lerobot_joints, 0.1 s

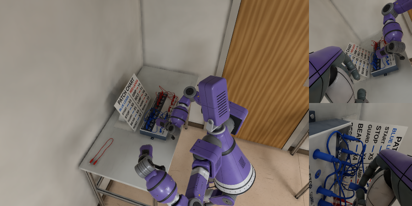R joints 117 12 -118 114 26 -111 55, 514 -82 139, 41 -81 -42, 89 45 0, 1, tips 18 34 106, 19 56 108, 7 45 63, -10 43 56. L joints 103 112 -42 106 145 -86 -40, 288 381 415, 16 -22 -96, -59 76 -27, 10, tips 18 -29 106, 18 -65 107, 6 -43 75, -10 -40 66. Torso joints 441. Base. Camera -127 892 1466, 42 -57 -70, -81 -59 -1
{"right_j1.pos": 117.3, "right_j2.pos": 12.3, "right_j3.pos": -118.1, "right_j4.pos": 113.5, "right_j5.pos": 26.1, "right_j6.pos": -110.5, "right_j7.pos": 54.7, "right_grip.pos": 1, "right_thumb_x.pos": 18.1, "right_thumb_y.pos": 34.3, "right_thumb_z.pos": 106.2, "right_index_x.pos": 18.6, "right_index_y.pos": 55.8, "right_index_z.pos": 108.0, "right_middle_x.pos": 6.7, "right_middle_y.pos": 44.7, "right_middle_z.pos": 63.0, "right_ring_x.pos": -10.3, "right_ring_y.pos": 43.2, "right_ring_z.pos": 56.1, "left_j1.pos": 102.6, "left_j2.pos": 111.6, "left_j3.pos": -41.6, "left_j4.pos": 105.9, "left_j5.pos": 145.3, "left_j6.pos": -85.5, "left_j7.pos": -40.5, "left_grip.pos": 11, "left_thumb_x.pos": 17.8, "left_thumb_y.pos": -29.1, "left_thumb_z.pos": 106.3, "left_index_x.pos": 17.7, "left_index_y.pos": -65.5, "left_index_z.pos": 107.5, "left_middle_x.pos": 6.2, "left_middle_y.pos": -43.3, "left_middle_z.pos": 74.6, "left_ring_x.pos": -9.9, "left_ring_y.pos": -40.3, "left_ring_z.pos": 65.7, "t1.pos": 441.3, "forward.pos": 0.0, "left.pos": 0.0, "turn_left.pos": 0.0}

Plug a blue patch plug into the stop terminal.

{"right_j1.pos": 116.7, "right_j2.pos": 12.0, "right_j3.pos": -118.3, "right_j4.pos": 113.2, "right_j5.pos": 25.7, "right_j6.pos": -110.7, "right_j7.pos": 55.0, "right_grip.pos": 0, "right_thumb_x.pos": 18.5, "right_thumb_y.pos": 37.7, "right_thumb_z.pos": 104.3, "right_index_x.pos": 19.2, "right_index_y.pos": 51.8, "right_index_z.pos": 105.9, "right_middle_x.pos": 6.6, "right_middle_y.pos": 44.7, "right_middle_z.pos": 63.5, "right_ring_x.pos": -10.3, "right_ring_y.pos": 42.4, "right_ring_z.pos": 56.9, "left_j1.pos": 102.6, "left_j2.pos": 111.6, "left_j3.pos": -41.6, "left_j4.pos": 105.9, "left_j5.pos": 145.3, "left_j6.pos": -85.5, "left_j7.pos": -40.5, "left_grip.pos": 11, "left_thumb_x.pos": 17.2, "left_thumb_y.pos": -28.7, "left_thumb_z.pos": 106.3, "left_index_x.pos": 17.3, "left_index_y.pos": -65.2, "left_index_z.pos": 107.5, "left_middle_x.pos": 6.2, "left_middle_y.pos": -43.6, "left_middle_z.pos": 74.1, "left_ring_x.pos": -9.9, "left_ring_y.pos": -40.6, "left_ring_z.pos": 65.3, "t1.pos": 441.3, "forward.pos": 0.0, "left.pos": 0.0, "turn_left.pos": 0.0}
